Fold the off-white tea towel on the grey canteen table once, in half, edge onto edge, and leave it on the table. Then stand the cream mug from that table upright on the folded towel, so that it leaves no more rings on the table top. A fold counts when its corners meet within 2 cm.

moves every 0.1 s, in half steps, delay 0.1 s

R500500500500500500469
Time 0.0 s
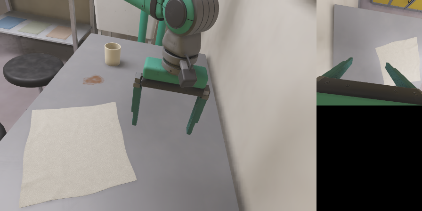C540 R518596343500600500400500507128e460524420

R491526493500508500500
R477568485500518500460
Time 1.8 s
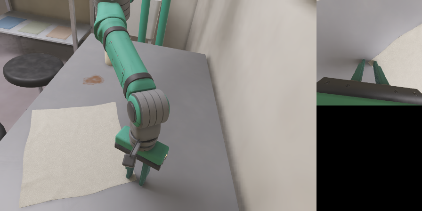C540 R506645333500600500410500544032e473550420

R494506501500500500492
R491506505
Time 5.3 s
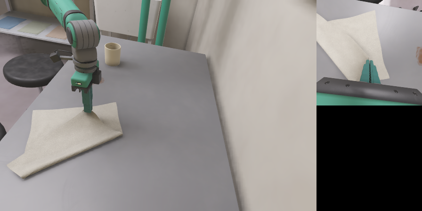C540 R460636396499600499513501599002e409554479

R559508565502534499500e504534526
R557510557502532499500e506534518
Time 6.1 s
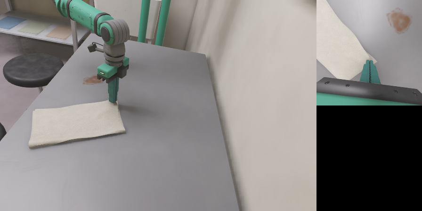C540 R476642414500600500545500589002e411565485

R498514501
hold
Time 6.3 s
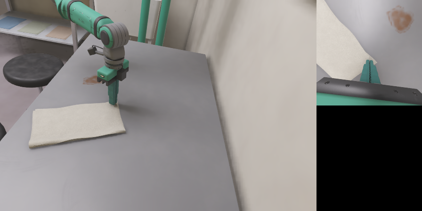C540 R476644414500600500545499589002e412566486

R500500500
hold
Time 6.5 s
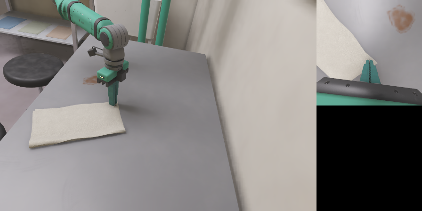C540 R476644414500600500545500589002e412566486

hold
R500500504
R502500508
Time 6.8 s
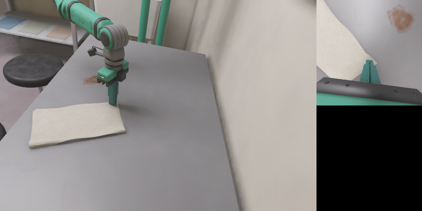C540 R476644414500600500545500589002e411566486

R502500511
R502500511
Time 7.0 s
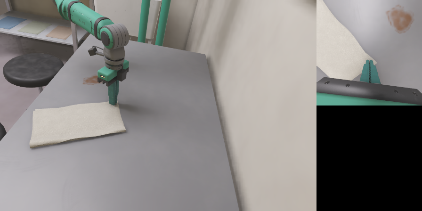C540 R476644415500600500545500589002e411567487

hold
R501500502
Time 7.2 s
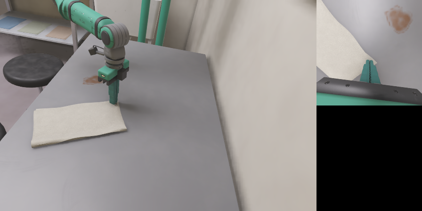C540 R477644416500600500545500589002e411567487

hold
hold
R500500500500500500518
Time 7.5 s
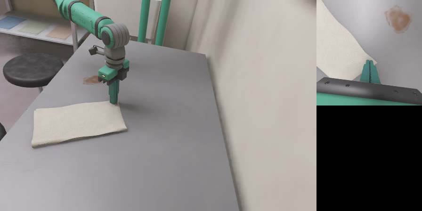C540 R477644416500600500545500589002e411567487

hold
hold
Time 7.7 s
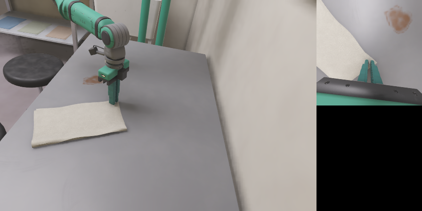C540 R477644416500600500545500589020e411567487

hold
R502500503e497494499
R504498511
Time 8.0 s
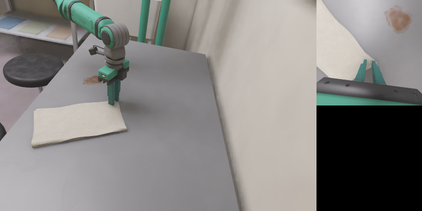C540 R477644416500600500545500589020e411566487

R507498519
R510498524
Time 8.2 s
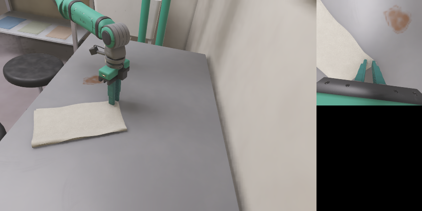C540 R477644418500600500545500589020e411566488

R512500528
R512500528
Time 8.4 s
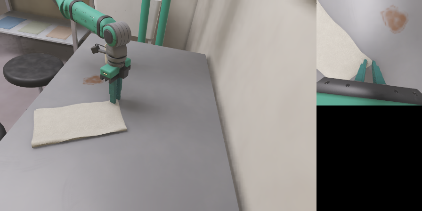C540 R478644421500600500545500589020e410567490

R508504521
R503508510
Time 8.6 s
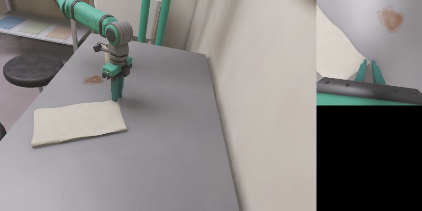C540 R479644424500600500545500589020e410568492

R501508502
hold
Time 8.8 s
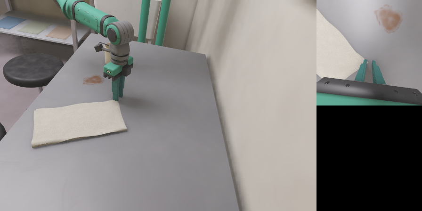C540 R480645424500600500545500589020e410568492

R500504500
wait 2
R498466504500500500519e490478494
